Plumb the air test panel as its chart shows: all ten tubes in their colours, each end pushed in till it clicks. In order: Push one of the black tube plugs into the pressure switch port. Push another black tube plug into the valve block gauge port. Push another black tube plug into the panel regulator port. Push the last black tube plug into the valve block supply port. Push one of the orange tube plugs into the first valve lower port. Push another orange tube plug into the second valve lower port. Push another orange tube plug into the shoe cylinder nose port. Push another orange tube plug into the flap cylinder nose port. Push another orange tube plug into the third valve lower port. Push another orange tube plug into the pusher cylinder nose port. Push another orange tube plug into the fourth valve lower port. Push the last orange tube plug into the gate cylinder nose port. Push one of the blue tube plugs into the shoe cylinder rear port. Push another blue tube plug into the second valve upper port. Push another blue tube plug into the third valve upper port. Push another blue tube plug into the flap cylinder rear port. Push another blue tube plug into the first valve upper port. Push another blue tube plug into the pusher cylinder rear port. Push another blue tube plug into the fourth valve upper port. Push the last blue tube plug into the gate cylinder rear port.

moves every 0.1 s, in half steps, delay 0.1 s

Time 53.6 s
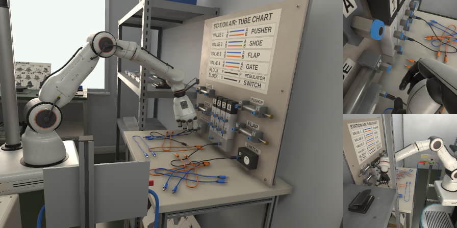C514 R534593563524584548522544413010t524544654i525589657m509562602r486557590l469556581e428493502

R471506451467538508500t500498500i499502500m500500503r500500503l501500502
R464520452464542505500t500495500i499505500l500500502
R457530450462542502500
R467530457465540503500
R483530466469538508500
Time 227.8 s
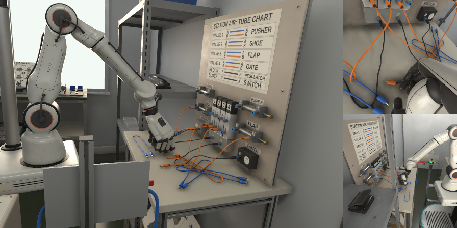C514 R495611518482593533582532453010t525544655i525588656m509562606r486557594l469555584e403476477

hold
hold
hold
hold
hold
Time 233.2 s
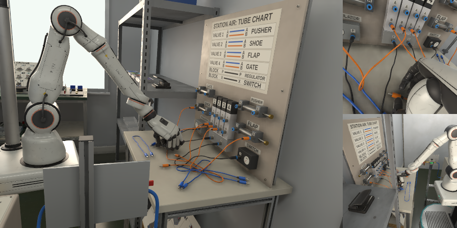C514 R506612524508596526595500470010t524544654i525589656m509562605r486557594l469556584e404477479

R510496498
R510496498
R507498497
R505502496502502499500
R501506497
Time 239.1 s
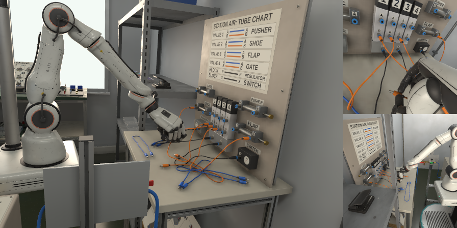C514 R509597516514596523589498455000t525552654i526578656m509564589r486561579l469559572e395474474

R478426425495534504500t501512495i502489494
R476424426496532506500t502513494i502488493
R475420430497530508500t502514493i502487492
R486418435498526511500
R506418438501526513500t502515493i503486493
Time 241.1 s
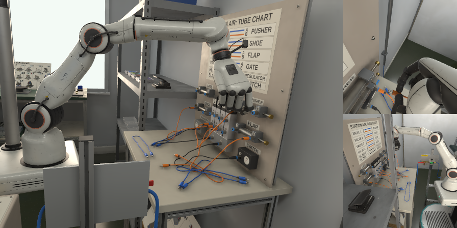C514 R565546461515593535530529409000t526553655i531577657m509564589r486561579l469559572e438492468

R521510498
R509504501
R503500501t503514492
Rt503510495i497491495m500500499l500500499
R498498501499502498500t502507496i496493496
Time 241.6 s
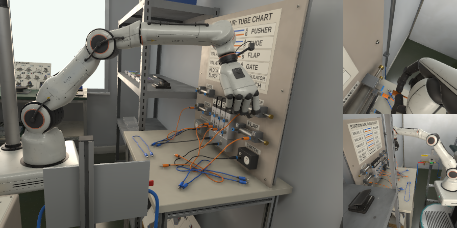C514 R569548461516592535530530409000t526553655i530577657m509564589r486561579l469559572e441494468

Ri497494496
Ri500494497m500500501
Ri501495497
hold
hold
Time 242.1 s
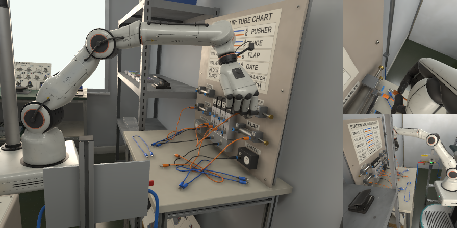C514 R569548461517592535530529409000t526552654i526578656m509564589r486561579l468559572e440494468

R501498502501494502500t501509496i501493497l501500501
R503498503500490504500
R506500504500488504500
R506498504500488504500
R503498503500488504500
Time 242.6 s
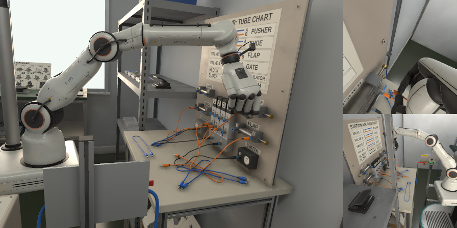C514 R570548462510593536536530412000t526553654i526578657m509564589r486561579l469559572e444497468

R503498503499488503500
hold
R500498500500498500500
R498496501
hold
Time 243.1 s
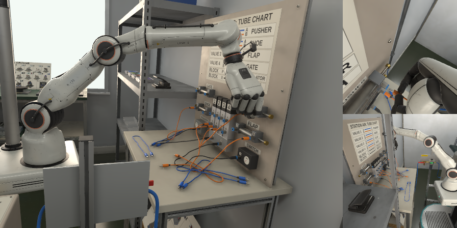C514 R571548462507593536541530414000t526553654i526578657m509564589r486561579l469559572e446499467

hold
hold
hold
R496496501
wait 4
R502498499
R504498499
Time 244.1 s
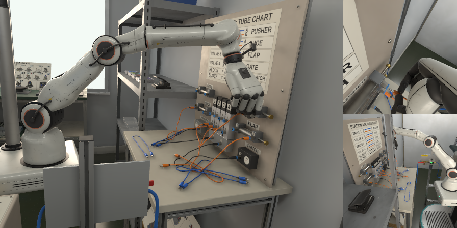C514 R571548462507593536541530414000t526553654i526578657m509564589r486561579l469559572e446499467

R504500499
R503498501
R503498501
R503498501
R503498501
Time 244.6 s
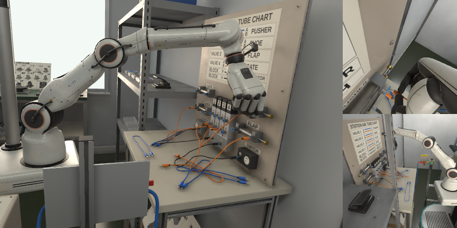C514 R572549462507593536541530414000t526553654i526578657m509564589r486561579l469559572e448501467

hold
R499498503
hold
Rt501510495i502491496
Rt501512494i502489495
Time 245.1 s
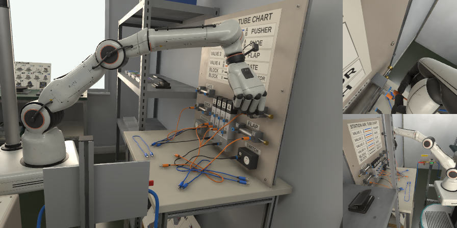C514 R573548463507593536541530414000t526553654i526578657m509564589r486561579l469559572e449502468

Rt502514493i503488493
Rt502515492i503486492
Rt502513493i502488493
R500498504t501515492i501485492
Rt502517491i501484491
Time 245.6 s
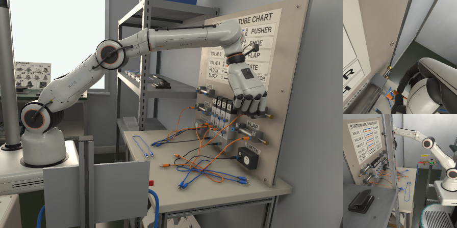C514 R573548462507593536541530414000t526553654i527578657m509564589r486561579l469559572e449502467

R500498504t503519490i503482490
R502498506
R502498506
R505498507
R505498509
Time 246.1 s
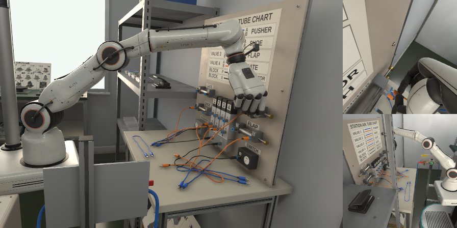C514 R574548463507593536540530414000t525553655i526578657m509564589r486561579l469559572e451504468

R508498510
R508498510
R511498511
R512500510
R512500510t504518490i504482488
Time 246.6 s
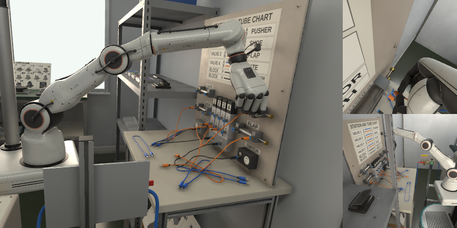C514 R575548464507593536540530414000t523553655i526578657m509564589r486561579l469559572e453506468

R511500511
hold
hold
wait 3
R504498511
R505498513
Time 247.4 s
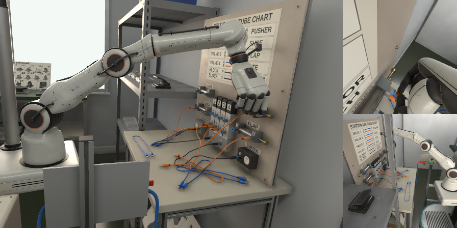C514 R576548464507593536540530414000t521554654i526578657m509564589r486561579l469559572e455509468

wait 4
R504500511
hold
R503500514
hold
hold
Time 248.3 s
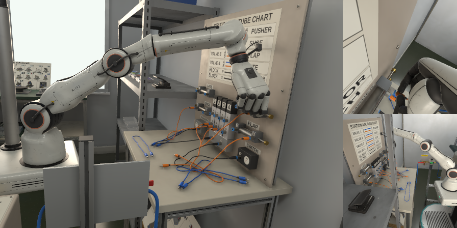C514 R576548464507593536540530413000t521554654i526578657m509564589r486561579l469559572e455509468

R502498510t504513493i503485492
R498498507t502505498i501495498
R498498505t500499500i500501500
R497496503
Rt500498500i500502500
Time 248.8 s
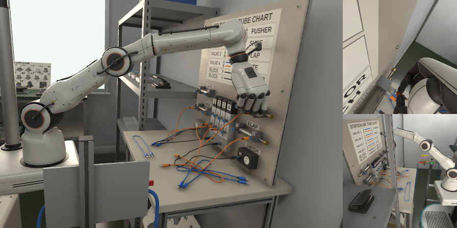C514 R576548465507593536541530414000t521552655i526580658m509564589r486561579l469559572e454508468

Rt500497500i500502500
Rt500495500i499506500m500499502r500499502l500499502
R494498500t502497500i499506499m500499508
R493498498501504497500t503499500i500503499m500499508r500497508l501497507
R490500497502508493500i500500499m499500509r500498505l501499504
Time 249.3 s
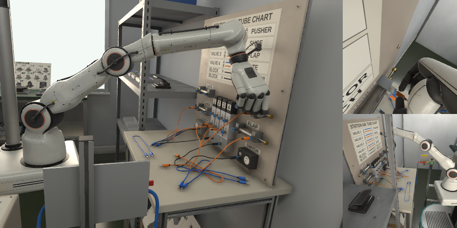C514 R576548465508593536540530413005t523548654i525587657m509563596r486559583l469557576e453506468

R489500498502510493500m499500503r500496506l502497505
R489498500503510492500t501500500i500499500m500500503r500498505l501498504
R492500501503510492500m500500503
R489500500502512493500r500500503l500500502
R489500500502510493500i500499500m500500503r500501502l500501502
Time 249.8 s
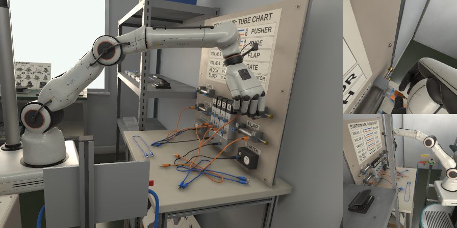C514 R574549464518591537533530411005t524548654i525586657m509562602r486556591l470554582e445498468

R491500499502508493500m500500503r500501502
R494500500502506495500r500501502l501501502
R496498501m500500502
hold
hold
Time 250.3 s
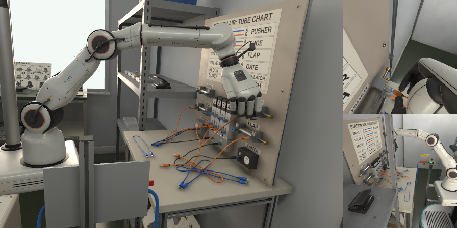C514 R574549464523590538531530410004t524548654i525586657m509562605r486557594l470556585e441494469

Rt500502500i500497500
Rt500505500i500495500
Ri501495500
Rt500504500i501495500
Rt500499500i500498499
Rt501503498i501495497m500500497r500500497l500500498
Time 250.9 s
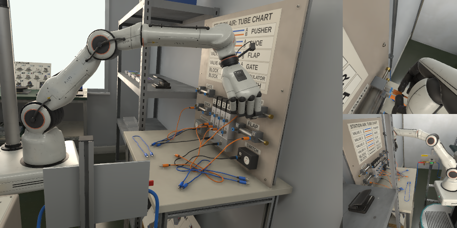C514 R574549464523590538531530410000t524552655i526581658m509562605r486557594l470556585e441495469

Rt501506496i501493495m500499495r500500496l500500496
Rt501508496i501492496r500500496l501500496
Rt501508496i501492496m500500495r500500496l501501496
Rt501508497m500500495r500500496l501501496
Rm500500496r500500496
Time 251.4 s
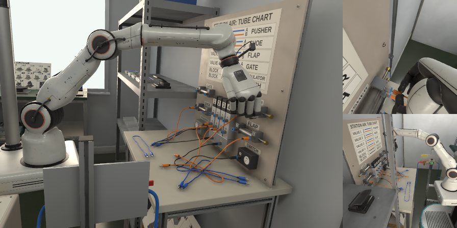C514 R574549464522590538530530410000t525553654i526579656m509562599r486557588l470556579e441495469

Rm500500496r500501496l500501497
Rm500500496r499501496l500501497
Rt501510496i502490496m500500496r499501496l500501497
Rt502515492i503485492m500501497r499501497l500501498
R499498503t502517491i503483490m500502498r500502498l500501498
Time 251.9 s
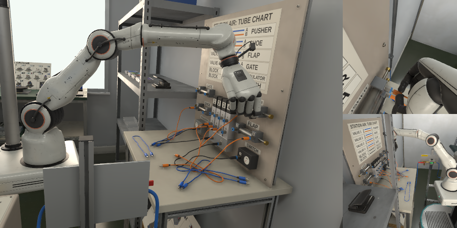C514 R574549464523590538530530410000t525553654i526579656m509562592r486558582l470558574e441495469

Rt502518491i503482490m500502498
R500498504i503482490r500502499
R502496506r499502499
R503496507t503517491m500500499r499502499
R503496507
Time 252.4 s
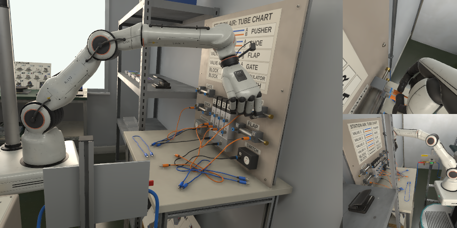C514 R574549464523590538530530410000t523555654i526579656m509564590r486561580l469559573e442495469

R506496510
R509498512
R509500512
R511500513
R511500511
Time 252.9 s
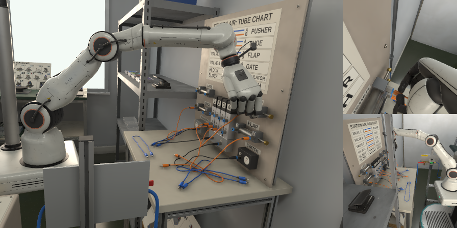C514 R575548465523590537530530409000t523555654i526579656m509564589r485561580l469559573e444497469

hold
R507500512
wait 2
R501500508
R496500506
R493500503
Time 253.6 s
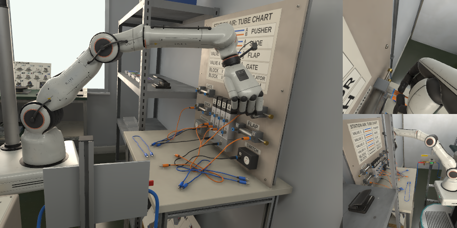C514 R576548465523590538530530410000t523555654i526579656m509564589r485561580l469559573e443496469

R490500502
hold
hold
Rt502513493i503486492
R494498502t500505498i501495498
R497498503t500499500i499500500
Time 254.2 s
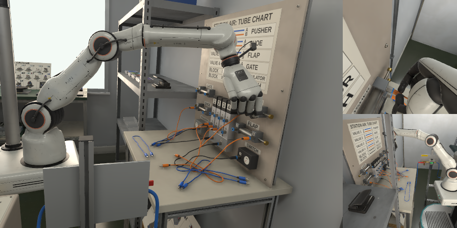C514 R575549465523590538530530410000t525554654i527579657m509564589r485561580l469559573e442495469

Rt500499500i499501500
R497500503t500498500i500501500
Rt500497500i500502499
R493494498t500493500i500506499m500499503r500499502l500499502
R486486492497498499500t500493500i499509499m500499508r500500505l501498505
R479474484496490500500i499507500m500497510r500497508l500498504
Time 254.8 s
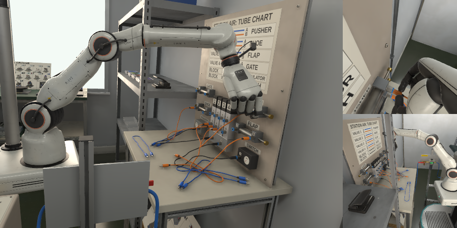C514 R574548465522590538531530410005t525548654i526585656m509563591r486560581l469558574e441495469

R478464481496480500500i499502500m499499510r500499504l501498507
R488462479491468499500t500499501m499500508r500496506l501499506
R498466479489460500500m500500503r500498505l501499506
R507472480487454501500i500499500m500501503l501500503
R511480479485450499500r500500503
